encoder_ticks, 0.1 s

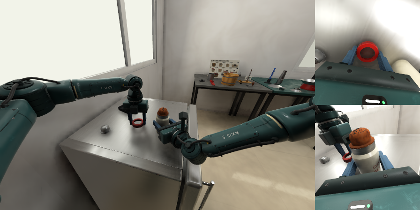R joints 107 16 -126 115 -11 -58 -54, 515 73 905, 79 59 -14, 60 -80 0, 60. L joints 105 37 -103 83 -78 87 52, 529 199 872, 0 0 -100, 12 -99 0, 59. Torso joints 252. Base. Camera 119 17 1207, 87 17 -47, 19 -98 0
3262,2230,617,3357,1925,1389,1433,60,3244,2464,872,2997,1164,3040,2638,59,252,0,0,2048

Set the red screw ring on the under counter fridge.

3262,2230,618,3357,1925,1388,1433,50,3240,2464,871,2998,1162,3036,2639,49,252,0,0,2048
